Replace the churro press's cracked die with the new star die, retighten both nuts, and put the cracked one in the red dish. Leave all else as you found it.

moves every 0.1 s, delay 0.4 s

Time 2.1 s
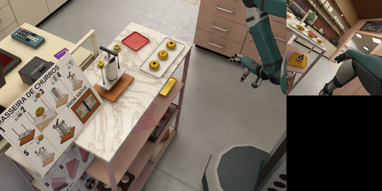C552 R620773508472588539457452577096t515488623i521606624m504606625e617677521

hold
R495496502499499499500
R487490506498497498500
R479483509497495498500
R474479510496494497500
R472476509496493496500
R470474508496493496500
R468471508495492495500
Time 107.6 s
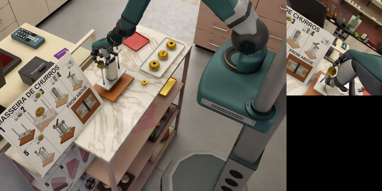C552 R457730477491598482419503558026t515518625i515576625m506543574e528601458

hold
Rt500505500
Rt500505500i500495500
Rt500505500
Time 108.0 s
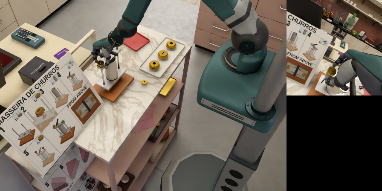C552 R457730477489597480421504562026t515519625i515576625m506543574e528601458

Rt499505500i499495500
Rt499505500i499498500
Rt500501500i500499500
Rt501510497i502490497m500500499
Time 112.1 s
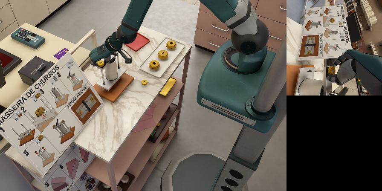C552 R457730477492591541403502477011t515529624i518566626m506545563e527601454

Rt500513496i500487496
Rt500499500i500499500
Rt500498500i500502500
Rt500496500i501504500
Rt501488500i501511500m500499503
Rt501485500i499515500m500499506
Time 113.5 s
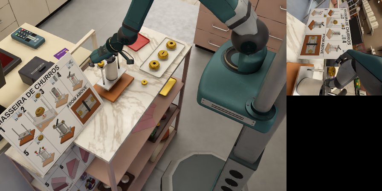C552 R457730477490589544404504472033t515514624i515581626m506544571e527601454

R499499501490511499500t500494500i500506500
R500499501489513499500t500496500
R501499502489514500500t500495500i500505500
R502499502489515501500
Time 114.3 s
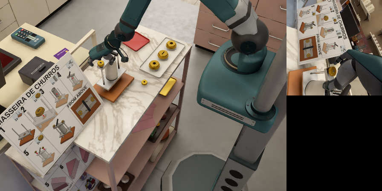C552 R458730476500596527400502494045t515506625i515588626m506544574e527601455

R507500499492513503500
R506500499493511503500
R508501499495508502500
R510500498
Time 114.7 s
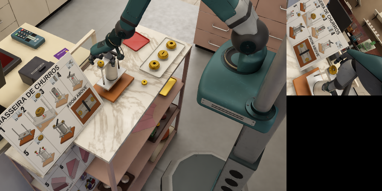C552 R459730476502599511401501517051t515502625i515592626m506544574e528600456

R509500496
R506500493500499499500
R503500491500498499500i500497500
R504500490i501494500
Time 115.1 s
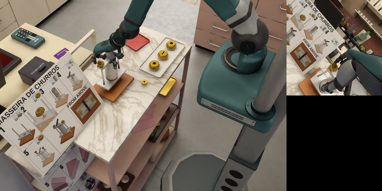C552 R462730475499600500405499532052t515501625i515593626m506544574e529599456

R506500490500498500500
R509500491i501492501
R510499494i500490502
R512499497i499489502
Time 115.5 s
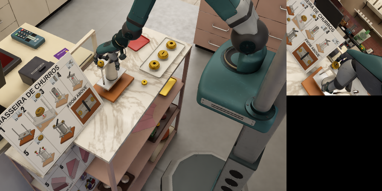C552 R464730473500600500405500532055t515501625i515598625m506544574e530598455

R512500501i498490501
R511500505500501500500i498492501
R509500507500502500500i497497500
R507499509500502500500
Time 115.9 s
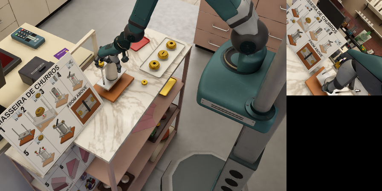C552 R466729470499600500405499530055t515501625i517597625m506544574e531597454

R505500510500502500500i498503499
R503500510500502500500i499504499
R500500509500502500500i499506499
R497500509500502500500i499507500
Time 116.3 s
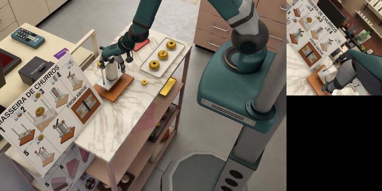C552 R470729470499600500405499531049t515501625i516587626m506544574e532596454

R494500509i500508499
R492500508i500509499
R489500506i501510499
R488500503i501511499
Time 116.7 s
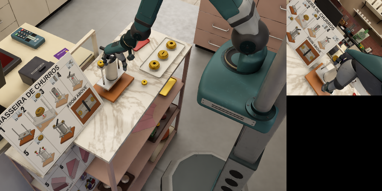C552 R472729473499600500406499534049t515501625i514586626m506544574e533596456

R488500500i502510499
R488500497500498500500i503507499
R490500494
R492500492500498500500i503500500
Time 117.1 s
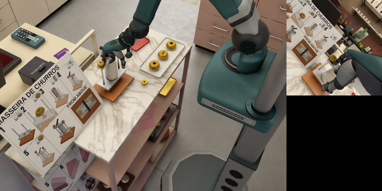C552 R470729476499600500406499535051t515501625i513589626m506544574e532597457

R495500494500498500500i501496501
R498500497i500494501
Ri499493501
Ri499493501
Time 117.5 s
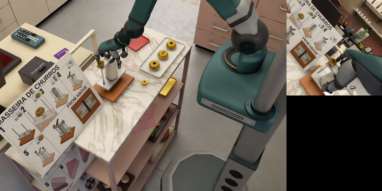C552 R465729476499600500406499534056t515501625i515600625m506544574e531598457

hold
Ri500493501
Ri500492501
R501500498
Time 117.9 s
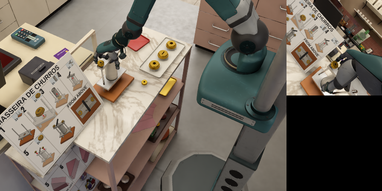C552 R464729475499600500405499533055t515501625i515597625m506544574e530598456

R501500494500499500500i500491501
R503500491500498500500
R505500490i501491501
R507500491i501490501
R509500493500499499500i500489501
R511499495
R512500498i499489501
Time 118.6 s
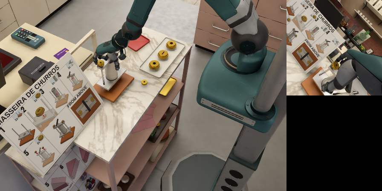C552 R464729473499600500405499531054t515501625i515596625m506544574e530598455

R512500501500501500500i498491500
R511500505500502500500i498496500
R509500507i498500500
R507500508500502500500i500506500
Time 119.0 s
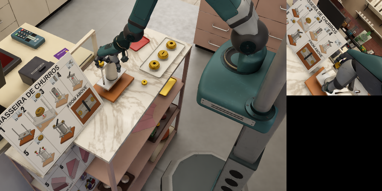C552 R466729470500600500404500530052t515501625i517593625m506544574e531597454

R505500508500502500500i500508500
R503500509500503500500i499510499
R500500510i499510499
R497500511500502500500i499510498
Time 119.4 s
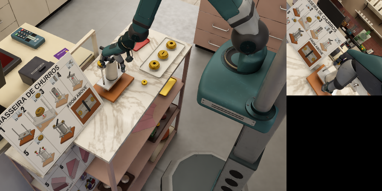C552 R470729470500600500405500531048t515501625i515584626m506544574e532596454

R494500510i499511498
R490500509500501500500i499511498
R488500506i499512498
R487500503i501512498
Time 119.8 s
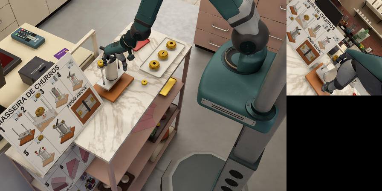C552 R472729473500600500406500534050t515501625i516588626m506544574e533596456

R488500500i502509498
R489499497500499500500i502504499
R491500495500498500500i501498501
R493500494500498500500i501493502
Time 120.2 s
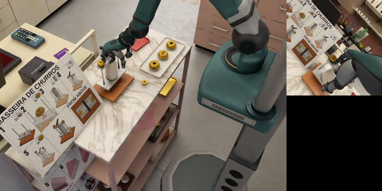C552 R470729477500600500406500535053t515501625i513593625m506544574e532597457

R496500492500498500500i500493502
R498500491500498500500i500493501
R501500490500498500500i500494501
R503500490500498500500i501493501
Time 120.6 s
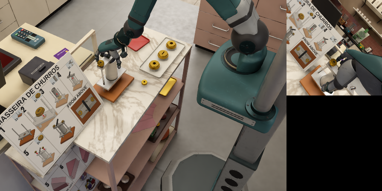C552 R465729476500600500406500534056t515501625i515601624m506544574e531598457

R506500491i501492501
R509500492500499500500i501491501
R511499494i500490501
R513499496i499489501
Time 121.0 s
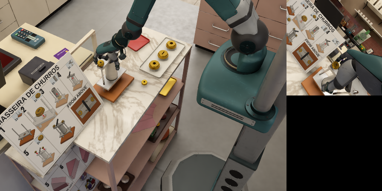C552 R464729473500600500405500532055t515501625i514598625m506544574e530598455

R513499500
R511499505500502500500
R509500507i498498500
R507500509500503500500i498500500
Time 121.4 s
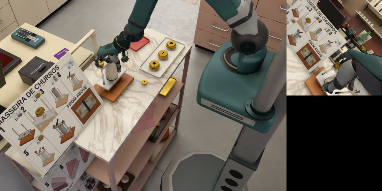C552 R466729470499600500405499530054t515501625i517596625m506544574e531597454

R505500510i498503500
R503500509500502500500i499504500
R500500509500502500500i499505500
R497500510500502500500i499506499
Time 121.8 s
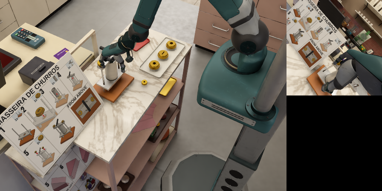C552 R470729470499600500405499531049t515501625i516587626m506544574e532595454

R494501511500502500500i499508499
R492501509i500509499
R490501506i500511499
R488500503i501511498
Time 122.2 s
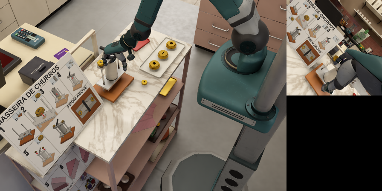C552 R472729473499600500406499533050t515501625i515587626m506544574e533595456

R487500500500499500500i502510498
R488499497i503508498
R491499494500498500500
R493499492500498500500i502500500
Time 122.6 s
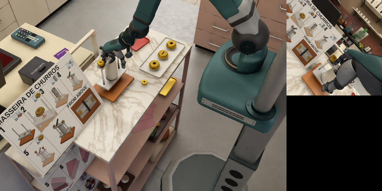C552 R470729476499600500406499535051t515501625i513589626m506544574e532596457

R495500494500498500500i500495501
Ri500493502
Ri500492502
Ri500493502
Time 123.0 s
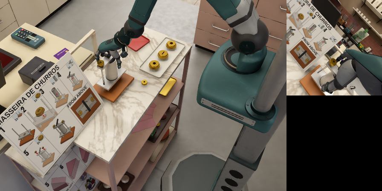C552 R465729476499600500406499534056t515501625i515600624m506544574e531597457

Ri500493501
Ri500492501
Ri500492501
R502501497i500492501
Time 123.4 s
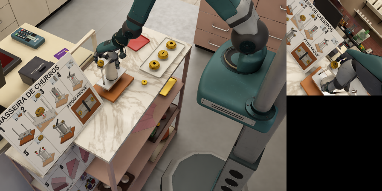C552 R464729475499600500406499533055t515501625i515597625m506544574e531598456

R502501494500499500500i501491501
R503501491500498499500
R504500490500498499500i501490501
R507500491
R510500492500499500500i500489501
R512500494
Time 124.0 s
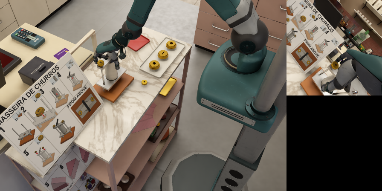C552 R464729474499600500405499532054t515501625i515596625m506544574e530598456

R512500497i499488501
R512500502i498491501
R510499506500502500500
R509499507i498500500
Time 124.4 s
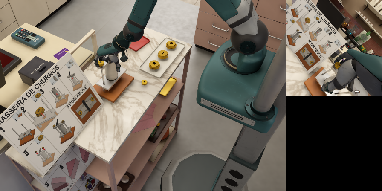C552 R466729470499600500405499530053t515501625i517595625m506544574e531597454

R508500508500503500500i498503500
R505500509i499505500
R503500508500502500500i500507499
R500500508500502500500i500507499
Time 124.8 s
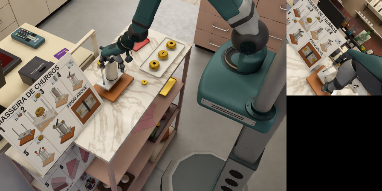C552 R470729470499600500405499531048t515501625i516584626m506544574e532596454

R497501509500502500500i500508499
R494500510i500509499
R491500509500501500500i500511498
R488500507i500512498
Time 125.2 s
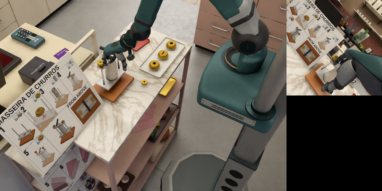C552 R472729473499600500406499533049t515501625i515587626m506544574e533595455

R487500504i501513498
R487500500i502512498
R488500497500498500500
R491500494i502502499
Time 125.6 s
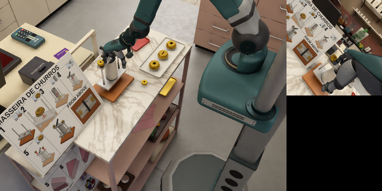C552 R471729476499600500406499535050t515501625i514587626m506544574e533596457

R493500493500498500500i500496501
R495500492500498500500i500493502
R497500491500498500500i500493502
R500499490500498500500i500493501
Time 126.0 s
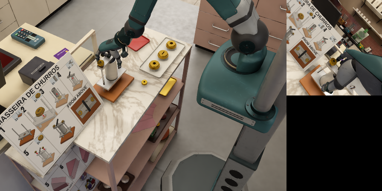C552 R466729476499600500406499534056t515501625i516601624m506544574e531597457

R504499490500498500500
R506500491i500493501
R508500492500499500500
R510500495i499491501
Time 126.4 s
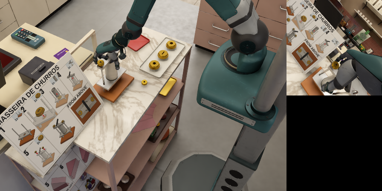C552 R464729473499600500405499532054t515501625i515597625m506544574e530598455

R512500498i499491501
R512500501i498491501
R512499505500502500500i498492501
R510500508
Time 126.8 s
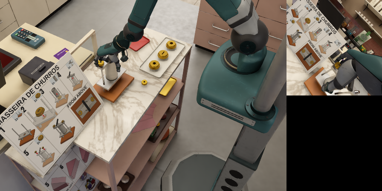C552 R465729470499600500405499530054t515501625i516597625m506544574e531597454

R508500510500503500500i497499500
R505501511i498502499
R503500511500503499500i499505499
R500500510i499506499
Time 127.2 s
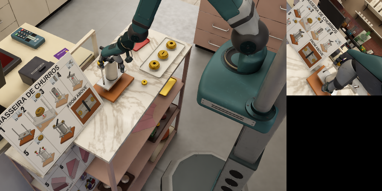C552 R470729469499600500405499530050t515501625i516587626m506544574e532596454

R497500510500502500500i499508499
R494500510i499509499
R491500509500502500500i500510499
R489500506500501500500i501511499
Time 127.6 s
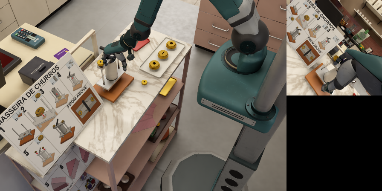C552 R472729473500600500406500533049t515501625i515586626m506544574e533595455

R488500503500500500500i502511499
R489500499i502508499
R490500496500498500500i503505499
R491500494i503502499
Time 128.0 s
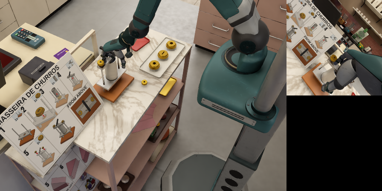C552 R470729477500600500407500535051t515501625i513590626m506544574e533596457

R492500493500498500500i503499500
R495500494500498500500i501497501
Ri500496501
Ri500495501
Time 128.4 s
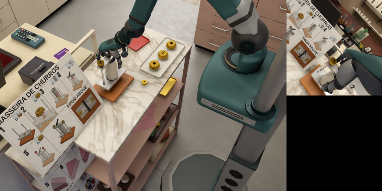C552 R466729476500600500406500534056t515501625i515600624m506544574e531597457

Ri500494501
Ri499494501
R500499497i499493501
R500499494500499500500i499493501
R502500491500498500500i500492501
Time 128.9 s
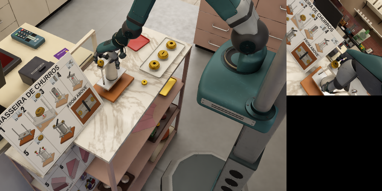C552 R464729475500600500405500533055t515501625i516598625m506544574e531598456

R504500490500498500500
R506499491i501491501
R509499493500499500500
R512499495i500490502
R513499497i499489501
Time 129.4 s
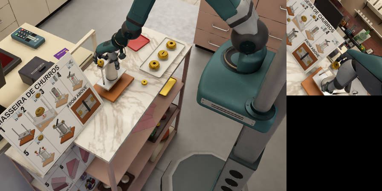C552 R464729473499600500405500532054t515501625i514597625m506544574e530598455

R513499500
R512500504500502500500
R510500507i498498500
R507500509500503500500i498502500
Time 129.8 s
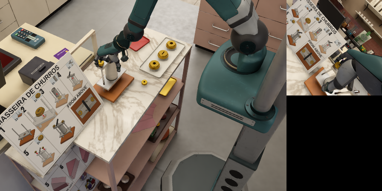C552 R466729470499600500405499530054t515501625i517596625m506544574e531596454

R505499509i500506500
R502499509500502500500i500508500
R499500510500502500500i500508499
R497500511500502500500i499509499
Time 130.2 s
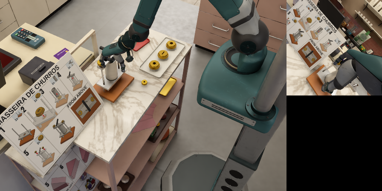C552 R470729470499600500405499531049t515501625i515586626m506544574e533595454

R494500510500502500500i499510498
R491501508i499511498
R488500506i500511498
R487500503i501512498
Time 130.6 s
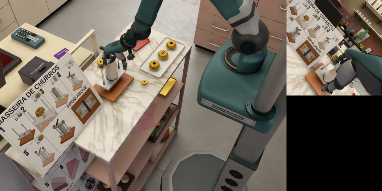C552 R472728473499600500406499534050t515501625i516587627m506544574e533595456

R487500500500499500500
R489500497i502505499
R492500495500498500500i502500500
R494500493500498500500i501495501
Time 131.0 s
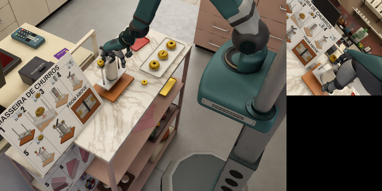C552 R470728477499600500406499535052t515501625i513592626m506544574e533596457

R496500494500498500500i500493501
Ri500493501
R500500498i500493501
Ri500493501
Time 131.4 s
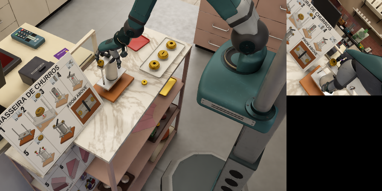C552 R465729476499600500406499534056t515501625i515600624m506544574e531597457

Ri500493501
R498500500t500502500i500493501
R494501502t500507501i501490502m500500499
R489501504t500510501i501487502m500500497
